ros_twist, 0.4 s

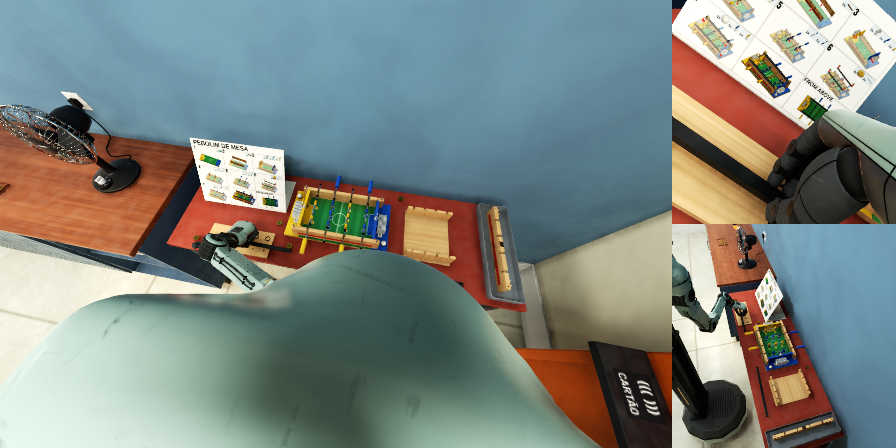R 326 514 55, 0 0 -100, 99 13 0, 11, tips 18 37 149, 31 67 151, 8 68 150, -13 48 77. Base. Head 20 62. Camera 91 22 944, 44 16 -88, 34 -94 0

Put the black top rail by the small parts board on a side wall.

twist: {linear: {x: 0.000, y: -0.001, z: 0.012}, angular: {x: 0.00, y: 0.00, z: 0.00}}
gripper: {position: 0.000}
thumb: {thumb_x: 0.000, thumb_y: 0.000, thumb_z: 0.000}
index: {index_x: 0.000, index_y: 0.000, index_z: 0.000}
middle: {middle_x: 0.000, middle_y: 0.000, middle_z: 0.000}
ring: {ring_x: 0.000, ring_y: 0.001, ring_z: -0.010}
cmd_vel: {linear: {x: 0.000, y: 0.000}, angular: {z: 0.000}}
head: {pan: 0.00, tilt: 0.00}
